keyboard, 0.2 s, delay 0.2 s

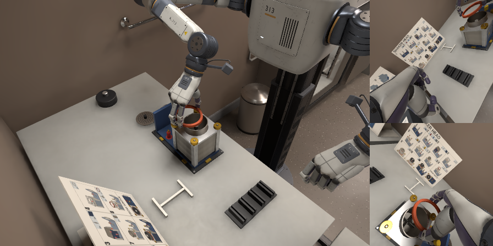R -10 593 622, 4 100 6, -65 7 -75, 83, tips 15 -3 124, 24 95 125, 6 96 126, -10 41 64, -22 40 59. L 315 580 359, 0 100 0, 97 0 25, 20, tips 17 -23 106, 17 -72 108, 6 -44 74, -10 -40 66, -22 -39 59. Base. Camera 1678, -2 71 70, 100 3 0

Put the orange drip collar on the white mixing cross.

R> d2 f6 s1 x3 L> x1
